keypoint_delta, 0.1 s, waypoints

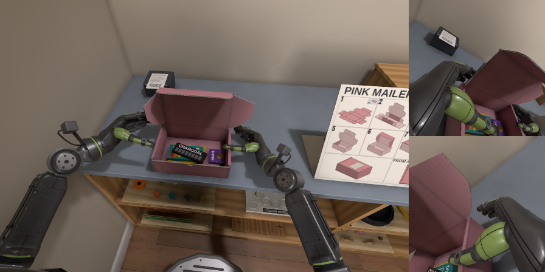R 97 511 419, -90 19 38, 39 3 92, 96, tips 34 -10 122, 21 105 124, 4 106 126, -12 107 122, -28 104 102. L -161 424 384, 95 26 18, 18 0 -98, 96, tips 15 12 123, 20 -108 123, 4 -107 125, -13 -107 122, -28 -105 102. Base. Head 6 50. Camera 576, 0 77 64, 100 0 0

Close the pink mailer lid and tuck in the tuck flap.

R498510498502505500501502500t472503500i499500500m500500500r500500500l500500500 L540497503497501493504500494t500500500i501504501m500501500r500500500l501500500 B500500500 E503500
